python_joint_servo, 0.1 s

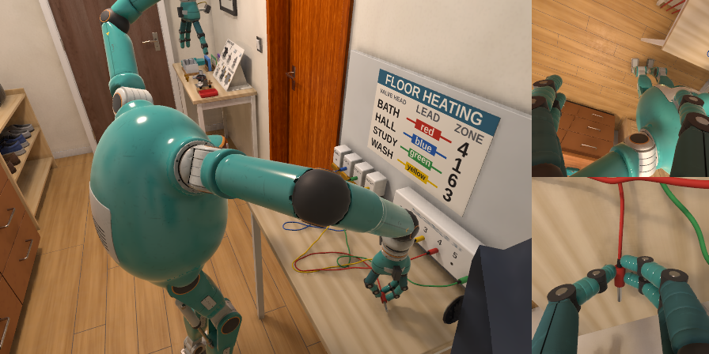R joints 68 111 -97 102 105 -52 38, 280 -581 48, 0 0 -100, 79 -62 0, 5, tips 0 -13 145, 12 8 146, -12 11 147. L joints 164 85 -114 95 -45 115 -48, 299 309 518, 0 0 -100, 0 -100 0, 126, tips 0 75 145, 12 -74 147, -12 -74 147. Torso joints 486. Base. Camera -294 -835 786, 51 66 -55, 78 -63 -3
right.servo_j([1.184, 1.938, -1.699, 1.781, 1.828, -0.911, 0.656])
right.gripper.move(0.005)
right.move_thumb(0.000, -0.013, 0.145)
right.move_index(0.012, 0.008, 0.146)
right.move_middle(-0.012, 0.011, 0.147)
left.servo_j([2.867, 1.488, -1.996, 1.661, -0.783, 2.013, -0.843])
left.gripper.move(0.126)
left.move_thumb(0.000, 0.075, 0.145)
left.move_index(0.012, -0.074, 0.147)
left.move_middle(-0.012, -0.074, 0.147)
torso.move(0.486)
base.move(0.000, 0.000, 0.000)

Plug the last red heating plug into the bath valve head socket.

right.servo_j([1.241, 1.977, -1.617, 1.850, 1.811, -1.038, 0.575])
right.gripper.move(0.000)
right.move_thumb(0.000, 0.006, 0.136)
right.move_index(0.012, -0.006, 0.140)
right.move_middle(-0.012, -0.005, 0.140)
left.servo_j([2.865, 1.488, -1.996, 1.661, -0.784, 2.012, -0.844])
